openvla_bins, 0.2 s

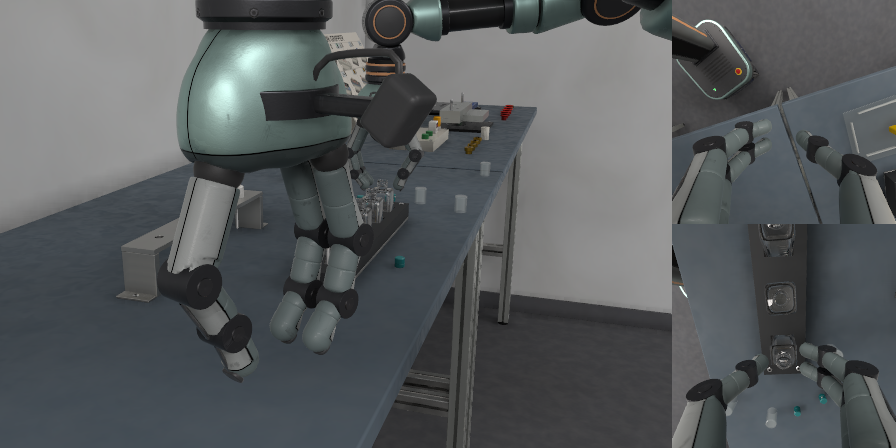R 72 -69 1096, -1 96 29, -95 -10 29, 34, tips 0 -26 145, 12 25 147, -12 25 147. L -32 54 355, 0 96 28, -64 21 -74, 26, tips 0 22 146, 12 -21 146, -12 -21 147. Base. Camera 1164, 0 -96 -28

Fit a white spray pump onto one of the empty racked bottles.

115 113 120 128 90 116 56 128 129 128 128 127 128 128 127 128 128 128 128 128 128 128 53 128 128 128 128 128 128 128 128 128 128 128 128
